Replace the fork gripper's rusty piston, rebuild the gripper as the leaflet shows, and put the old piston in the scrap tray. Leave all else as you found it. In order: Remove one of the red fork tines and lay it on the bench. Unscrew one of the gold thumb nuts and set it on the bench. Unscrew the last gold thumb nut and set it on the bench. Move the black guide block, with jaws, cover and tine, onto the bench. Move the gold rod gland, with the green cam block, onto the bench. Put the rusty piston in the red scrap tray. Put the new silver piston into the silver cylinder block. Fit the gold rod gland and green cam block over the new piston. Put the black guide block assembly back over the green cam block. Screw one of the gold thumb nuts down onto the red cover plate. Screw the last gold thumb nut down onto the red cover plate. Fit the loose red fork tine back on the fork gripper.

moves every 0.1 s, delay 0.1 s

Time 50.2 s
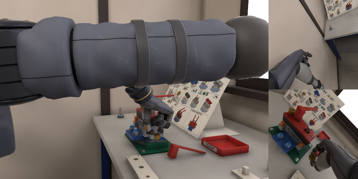C509 R516564414500600500583500555008t507531624i518562625m507545563r490543556l479541551e541500335 L378533496500600500440500420072t515512623i516395624m506456574r490460566l479461560e313538444

R499520495500501500500
R500509498
hold
hold
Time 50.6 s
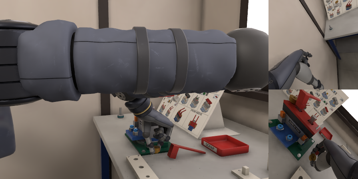C509 R516571412500600500584500554008t507531624i518562625m507545563r490543556l479541551e541505334 L378533496500600500440500420072t515512623i516395624m506456574r490460566l479461560e313538444

Rt512532487
R500500500
hold
hold
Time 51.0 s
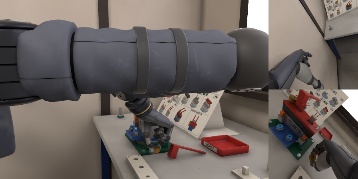C509 R516571412500600500584500554008t507531624i518562625m507545563r490543556l479541551e541505334 L378533496500600500440500420072t515512623i516395624m506456574r490460566l479461560e313538444

R499504502
R498509503
R499511503
R500510502t508525491i502477491
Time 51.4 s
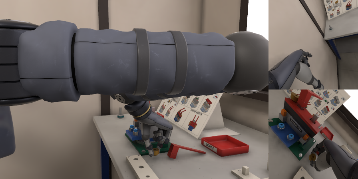C509 R515573413500600500584500554008t508530624i518562625m507545563r490543556l479541551e541506335 L378533496500600500440500420072t515512623i516395624m506456574r490460566l479461560e313538444

R500506500t503509498i500492498
R500502500t500499500i500501500
Rt500498500i500502500
Rt500497500i500503500
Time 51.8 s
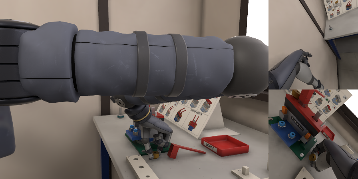C509 R515576413500600500584500554011t507529624i517564626m507545563r490543556l479541551e541507336 L378533496500600500440500420072t515512623i516395624m506456574r490460566l479461560e313538444

Rt500497500i500504500
Rt504490500i499511500m500499505r500498504l500500503
Rt506492500i498513500m500500506r500499504l500499503
Rt506495500i498512499m500500506r500498507l500498506
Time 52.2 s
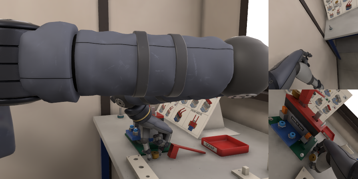C509 R515576413500600500584500554020t509522624i517570625m507545565r490542558l479541552e541507336 L378533496500600500440500420072t515512623i516395624m506456574r490460566l479461560e313538444

R500499500i498508499m500500506l500499504
R500491500t502501500i498503499r500500504
R500480500i499496500m499499504r500500502l500500502
R499469503i500494501r500500502e499483501
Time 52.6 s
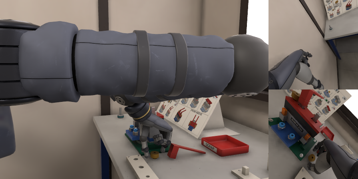C509 R515574413500600500584500554027t514520624i514580624m507544572r490541564l478540557e541507336 L378533496500600500440500420072t515512623i516395624m506456574r490460566l479461560e313538444

R498461508499501500500t501501500i501497501r500499502l501499502e499478506
R498455512499502499500t501500500m500500501e498477510
R498453514498502499500t501508499i501493499m500500499r501500500e496476514
R498453517498503499500t500501500i500496500m500500501r500500501e494475518
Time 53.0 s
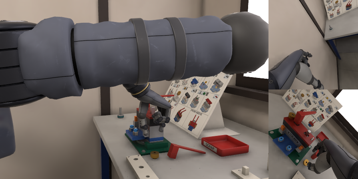C509 R514556417501600499585500553024t515520624i515576625m506544574r490540566l479539559e540499338 L378533496500600500440500420072t515512623i516395624m506456574r490460566l479461560e313538444

R496456522497504499500t501509499i501490499m500500499r500500499l500500499
R495465532496505498500t500498501i500500501m500500501r500500501l500500501
R494474542495506498500t500506499i500493499m500500499r500500499l500500499
R493479546494507497500t499497501i499502501m500500501r500500501l500500501
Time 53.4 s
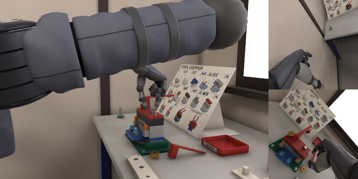C509 R513539428503600494588501547016t515526624i516569625m506543574r490540566l479539559e536489350 L378533495500600500440500420072t515512623i516395624m506456574r490460566l479461560e313538444

R493482547494507497500t500499500i499500500
R492488548495508497500e466490550
R493496548495508497500i500499500
R494509542492506496500
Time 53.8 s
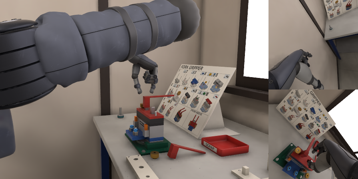C509 R510532447505599485593501537017t515525624i515570626m506543574r490540566l479539560e523483373 L378533496500600500440500420072t515512623i516395624m506456574r490460566l479461560e313538444

R495521533489504495500
R497526522487502494500
R498525512486501494500
R499523505490500496500e481522517
